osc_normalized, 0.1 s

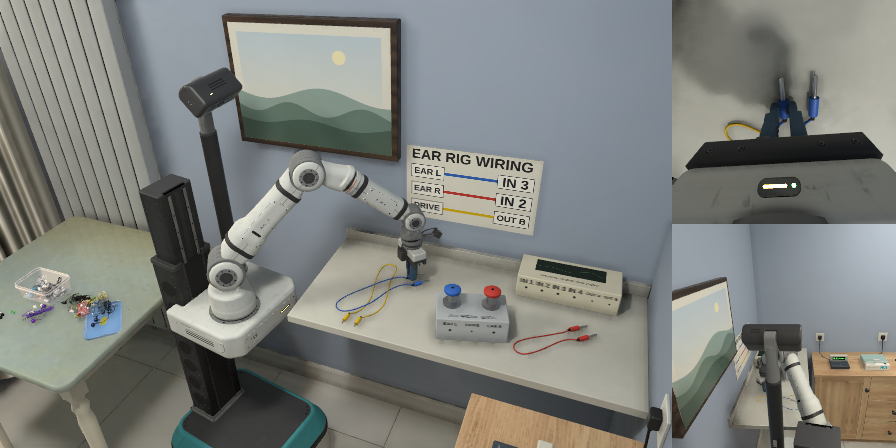R 492 397 14, 0 0 -100, 82 -58 0, 13. Base. Camera 1162 -927 1144, -50 69 -53, 83 56 -6

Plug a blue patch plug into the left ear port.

[-0.004, -0.004, 0.024, 0.000, 0.000, 0.000, 1.00, 0.000, 0.000, 0.000]
